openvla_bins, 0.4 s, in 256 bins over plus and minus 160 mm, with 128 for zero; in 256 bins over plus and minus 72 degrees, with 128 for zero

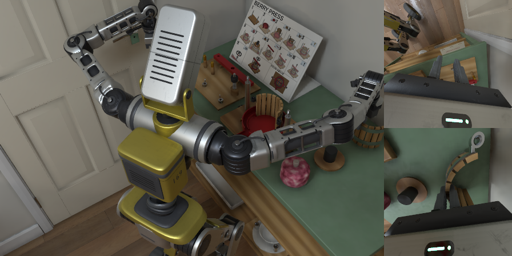R 615 -11 1469, 9 69 72, 88 -39 26, 8. L -142 -292 1613, 9 68 72, 3 -73 68, 28. Base. Camera 1198, -9 -69 -72

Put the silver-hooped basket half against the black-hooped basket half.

125 107 105 128 128 128 0 128 128 128 128 128 128 65 128 128 128
